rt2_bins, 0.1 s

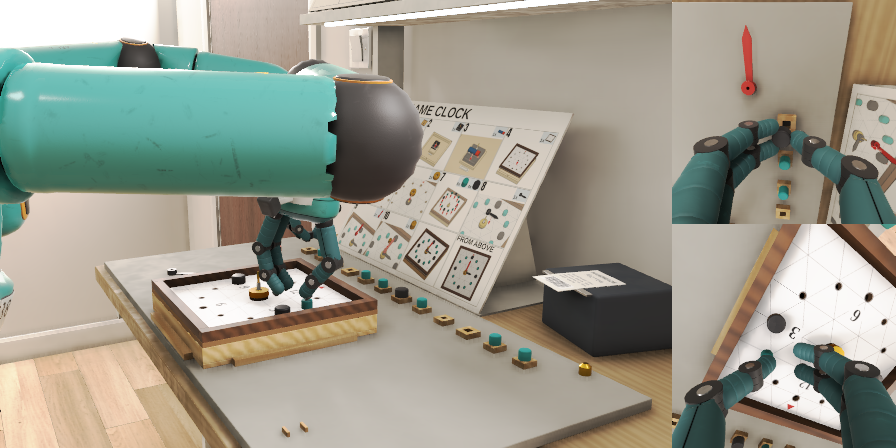R 467 -60 72, -7 12 -99, -56 82 14, 16, tips 0 -16 144, 12 17 146, -12 17 147. L 641 259 52, -8 -1 -100, 100 -2 -8, 9, tips 0 14 145, 12 -13 146, -12 -12 147. Base. Camera 121 -825 337, 45 86 -22, 88 -47 -1

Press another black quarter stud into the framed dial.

0 128 128 132 128 128 128 218 128 128 128 128 128 128 128 128 128 117 117 138 128 128 111 255 128 130 129 128 128 128 128 127 129 128 128 128
